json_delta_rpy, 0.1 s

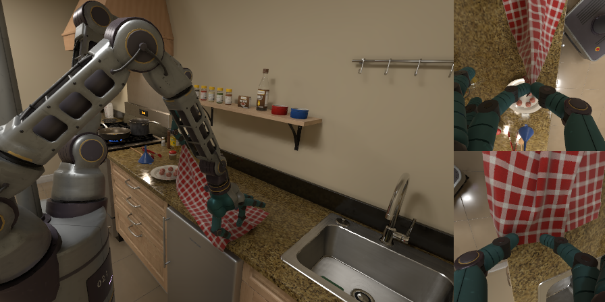R 605 252 44, 28 26 -93, 67 63 38, 44, tips 0 -38 232, 37 165 206, 0 35 234, -37 164 207. L 320 671 303, 3 3 -100, -70 -71 -4, 0, tips 0 17 232, 37 -124 232, 0 -8 235, -37 -124 232. Camera 541 -620 669, 2 95 -31, 100 0 7

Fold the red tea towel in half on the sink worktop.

{"right": {"position": {"x": 5.8, "y": 5.8, "z": 8.6}, "rotation": {"roll": -0.9, "pitch": 1.0, "yaw": 0.0}, "grip": 0.23}}
